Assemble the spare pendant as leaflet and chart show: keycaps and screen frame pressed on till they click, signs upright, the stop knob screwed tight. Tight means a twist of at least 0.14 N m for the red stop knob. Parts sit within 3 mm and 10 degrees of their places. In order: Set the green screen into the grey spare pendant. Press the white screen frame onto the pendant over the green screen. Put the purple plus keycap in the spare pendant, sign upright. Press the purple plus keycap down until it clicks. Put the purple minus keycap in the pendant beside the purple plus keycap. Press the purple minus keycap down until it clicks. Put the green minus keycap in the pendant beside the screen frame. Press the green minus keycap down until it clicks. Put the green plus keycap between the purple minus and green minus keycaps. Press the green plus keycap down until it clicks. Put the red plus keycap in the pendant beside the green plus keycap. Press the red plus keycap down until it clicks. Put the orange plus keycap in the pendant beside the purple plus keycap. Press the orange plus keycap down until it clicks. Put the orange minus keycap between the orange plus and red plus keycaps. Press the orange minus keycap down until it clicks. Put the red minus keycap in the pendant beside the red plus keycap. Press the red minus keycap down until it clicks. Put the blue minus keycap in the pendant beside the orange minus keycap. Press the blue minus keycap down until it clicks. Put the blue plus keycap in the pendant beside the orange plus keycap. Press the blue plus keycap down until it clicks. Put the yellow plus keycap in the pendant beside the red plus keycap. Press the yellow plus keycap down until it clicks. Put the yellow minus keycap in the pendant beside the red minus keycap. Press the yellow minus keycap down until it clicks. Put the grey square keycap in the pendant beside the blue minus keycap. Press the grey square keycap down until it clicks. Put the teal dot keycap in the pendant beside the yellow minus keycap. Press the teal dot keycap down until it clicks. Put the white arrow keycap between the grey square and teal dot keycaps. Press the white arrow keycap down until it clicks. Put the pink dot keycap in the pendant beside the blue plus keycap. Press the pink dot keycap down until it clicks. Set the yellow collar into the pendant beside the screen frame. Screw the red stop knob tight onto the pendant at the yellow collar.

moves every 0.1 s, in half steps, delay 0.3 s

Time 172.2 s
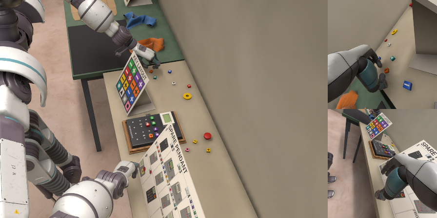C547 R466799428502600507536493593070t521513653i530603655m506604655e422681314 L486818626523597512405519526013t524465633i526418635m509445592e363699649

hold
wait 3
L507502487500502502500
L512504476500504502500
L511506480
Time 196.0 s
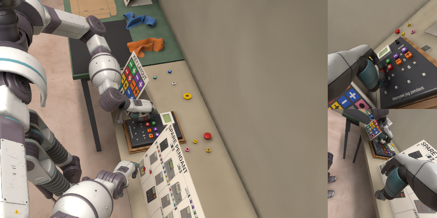C547 R466799428502600507536493593070t521513653i530603655m506604655e422681314 L484812525512597522407519469004t525460633i527428635m508444578e413747612

L497502503
hold
L496502501
L497500497
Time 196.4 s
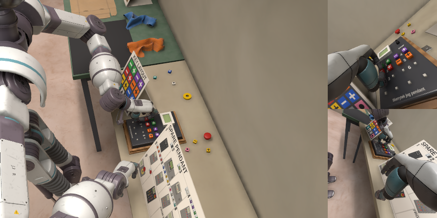C547 R466799428502600507536493593070t521513653i530603655m506604655e422681314 L484812525513597522407519469004t525460633i527428635m508444578e413746612

hold
L499500496
L503500497
hold
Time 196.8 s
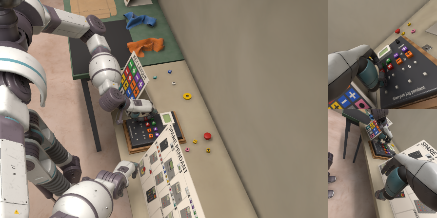C547 R466799428502600507536493593070t521513653i530603655m506604655e422681314 L484812525513597522407519469003t525460633i527428635m508444578e413746612

L504502499
L502504500
L501504502
L500504502
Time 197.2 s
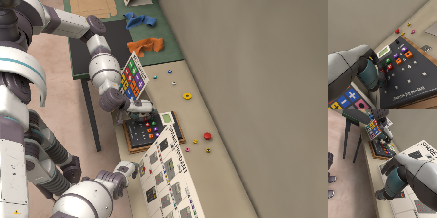C547 R466799428502600507536493593070t521513653i530603655m506604655e422681314 L484812525512597523407519469003t524460633i527428635m508444578e413747612

hold
hold
Lt501495498i501505498
L500504500t500500501i500501500
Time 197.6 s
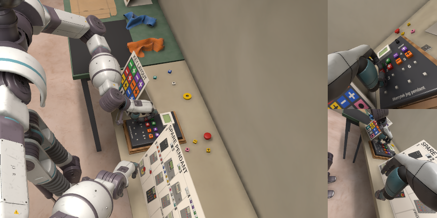C547 R466799428502600507536493593070t521513653i530603655m506604655e422681314 L484812525512597522407519469003t524460633i527428635m508444578e413747612

L500502500t500501500i500499500
L500500502
L501496502t500502500i500498500
L502490500t500503500
L504486501498500500500t500506500i499494500m500500501
